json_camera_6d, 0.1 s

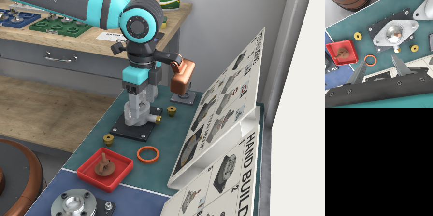R -50 -8 793, -3 82 58, 44 -51 74, 70. Camera 569, 3 -82 -57
{"arm": {"position": [-0.050, -0.008, 0.793], "rotation": [-0.897, -0.276, 0.344, 0.440, -0.509, 0.740], "gripper": 0.070}}

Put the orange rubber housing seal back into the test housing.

{"arm": {"position": [-0.039, 0.062, 0.779], "rotation": [-0.947, -0.202, 0.249, 0.319, -0.536, 0.782], "gripper": 0.070}}
